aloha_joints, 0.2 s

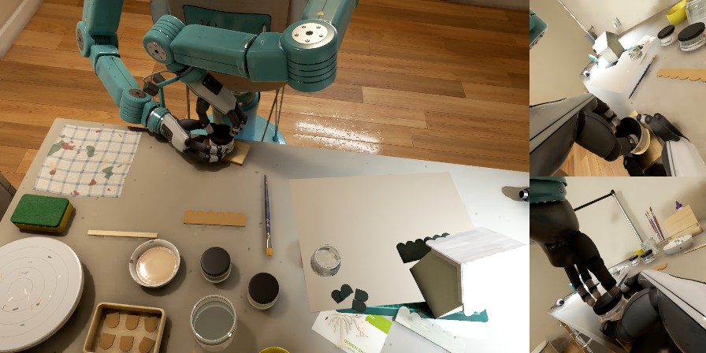R joints 6 28 -30 119 84 -30 14, 374 12 791, -21 96 -21, 97 23 9, 46, tips 17 20 124, 21 81 125, 4 81 126. L joints 105 -7 -101 103 -86 117 8, 370 12 829, -1 2 -100, -23 -97 -2, 35, tips 29 -27 123, 16 -78 124, 0 -75 125. Torso joints 182. Camera 926 113 1485, -55 1 -83, -9 99 8
[1.827, -0.124, -1.764, 1.798, -1.504, 2.037, 0.133, 0.36, 0.029, -0.027, 0.123, 0.016, -0.078, 0.124, 0.000, -0.075, 0.125, 0.101, 0.484, -0.532, 2.077, 1.459, -0.518, 0.245, 0.48, 0.017, 0.020, 0.124, 0.021, 0.081, 0.125, 0.004, 0.081, 0.126, 0.182]

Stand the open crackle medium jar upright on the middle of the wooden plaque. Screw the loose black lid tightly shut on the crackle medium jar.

[1.817, -0.117, -1.794, 1.813, -1.580, 1.994, 0.066, 0.21, 0.018, -0.045, 0.118, 0.021, -0.059, 0.122, 0.004, -0.066, 0.123, 0.109, 0.482, -0.553, 2.073, 1.468, -0.548, 0.242, 0.33, 0.017, 0.041, 0.119, 0.021, 0.056, 0.121, 0.005, 0.064, 0.122, 0.181]
